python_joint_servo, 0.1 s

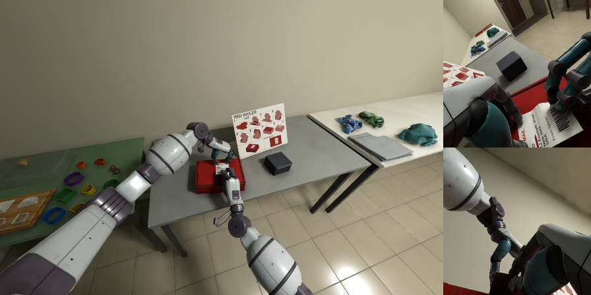R joints 13 18 -36 102 66 36 -43, 635 -15 898, 92 28 -27, 32 -15 94, 0, tips 21 49 153, 30 66 155, 6 67 154. L joints 60 22 -47 81 70 -72 -40, 734 -4 886, -1 -1 -100, -23 97 0, 35, tips 21 -31 153, 30 -85 155, 6 -86 154. Torso joints 534. Base. Head 0 42. Camera 155 0 1518, 74 0 -67, 0 -100 0
right.servo_j([0.219, 0.322, -0.630, 1.780, 1.149, 0.626, -0.757])
right.gripper.move(0.000)
right.move_thumb(0.021, 0.049, 0.153)
right.move_index(0.030, 0.066, 0.155)
right.move_middle(0.006, 0.067, 0.154)
left.servo_j([1.052, 0.391, -0.829, 1.420, 1.214, -1.251, -0.690])
left.gripper.move(0.035)
left.move_thumb(0.021, -0.031, 0.153)
left.move_index(0.030, -0.085, 0.155)
left.move_middle(0.006, -0.086, 0.154)
torso.move(0.534)
base.move(0.000, 0.000, 0.000)
head.move(-0.002, 0.735)

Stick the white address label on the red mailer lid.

right.servo_j([0.220, 0.321, -0.630, 1.779, 1.149, 0.626, -0.757])
right.move_thumb(0.022, 0.049, 0.152)
right.move_index(0.030, 0.068, 0.155)
right.move_middle(0.006, 0.069, 0.154)
left.servo_j([1.051, 0.390, -0.830, 1.417, 1.212, -1.249, -0.693])
left.gripper.move(0.034)
left.move_thumb(0.021, -0.031, 0.152)
left.move_index(0.029, -0.087, 0.155)
left.move_middle(0.006, -0.085, 0.154)
